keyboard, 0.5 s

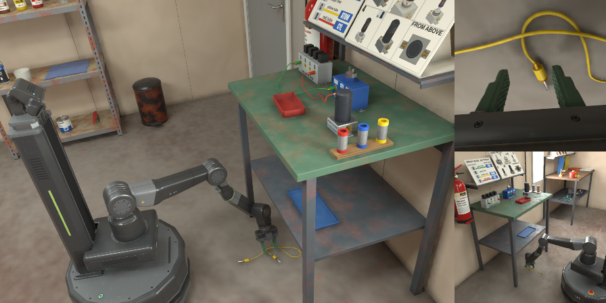R 55 1527 1375, 11 94 -32, 94 0 34, 51. Base. Camera 1570, -6 54 84, 99 11 0

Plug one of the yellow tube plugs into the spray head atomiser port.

> d12 s27 q13
